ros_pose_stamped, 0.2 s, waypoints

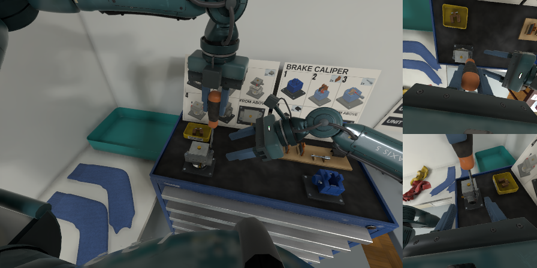R 432 15 125, -3 83 -56, 100 3 0, 66. L 442 75 234, 3 2 -100, -11 -99 -2, 29. Base. Head 15 44. Camera 108 21 473, 70 18 -70, 25 -97 0
right_pose: {position: {x: 0.4318, y: 0.0151, z: 0.1251}, orientation: {x: -0.613, y: -0.635, z: -0.329, w: 0.337}}
right_gripper: {position: 0.0656}
left_pose: {position: {x: 0.4422, y: 0.0749, z: 0.2342}, orientation: {x: -0.998, y: 0.056, z: -0.015, w: 0.010}}
left_gripper: {position: 0.0292}
base: {forward: 0.0000, left: 0.0000, turn_left: 0.000}
head: {pan: 0.254, tilt: 0.770}

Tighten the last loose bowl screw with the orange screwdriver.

right_pose: {position: {x: 0.4321, y: 0.0151, z: 0.1248}, orientation: {x: -0.612, y: -0.639, z: -0.326, w: 0.333}}
left_pose: {position: {x: 0.4427, y: 0.0751, z: 0.2279}, orientation: {x: -0.948, y: 0.319, z: -0.009, w: 0.003}}
left_gripper: {position: 0.0000}
base: {forward: 0.0001, left: 0.0004, turn_left: 0.000}
head: {pan: 0.266, tilt: 0.762}
